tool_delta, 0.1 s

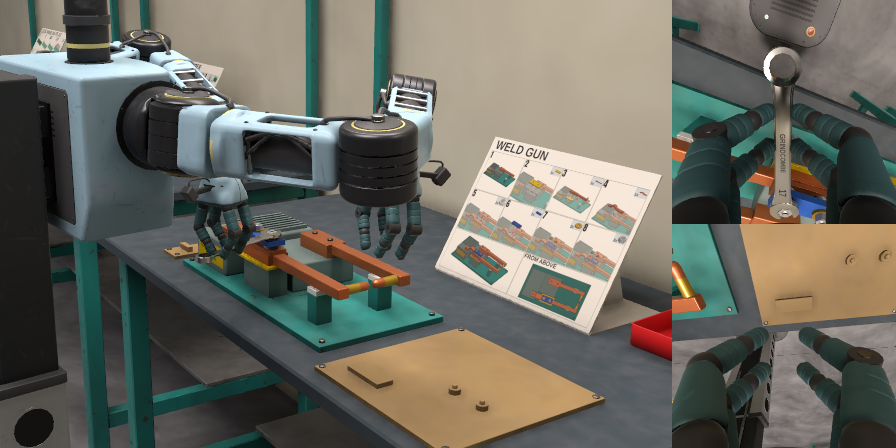R 74 415 1342, -16 98 -8, 46 0 -89, 25, tips 19 -21 131, 19 21 132, -19 20 131, -19 -20 131. L -190 487 1557, 3 100 -1, -81 3 58, 10, tips 19 12 130, 19 -14 131, -19 -15 131, -19 13 130. Base. Camera 611, 0 27 96, 100 -1 0

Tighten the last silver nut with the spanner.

R499499499500500500500t500500500i500500500m500500500r500500500 L501499499499499496490t500487495i500528485m500529484r500474485 B500500500
